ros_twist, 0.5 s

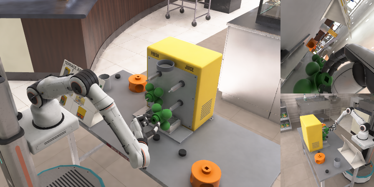R 424 -449 166, 100 1 -1, -1 100 1, 33, tips 21 40 176, 35 92 178, 9 97 178, -14 61 79, -31 59 72. Base. Camera -469 -1208 1135, 60 57 -56, 69 -73 -1

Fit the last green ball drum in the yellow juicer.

twist: {linear: {x: 0.054, y: -0.008, z: 0.000}, angular: {x: 0.02, y: -0.27, z: 0.03}}
gripper: {position: 0.018}
thumb: {thumb_x: 0.000, thumb_y: 0.000, thumb_z: 0.000}
index: {index_x: 0.000, index_y: 0.000, index_z: 0.000}
middle: {middle_x: 0.000, middle_y: 0.000, middle_z: 0.000}
ring: {ring_x: 0.000, ring_y: 0.000, ring_z: 0.000}
little: {little_x: 0.000, little_y: 0.000, little_z: 0.000}
cmd_vel: {linear: {x: 0.000, y: 0.000}, angular: {z: 0.000}}
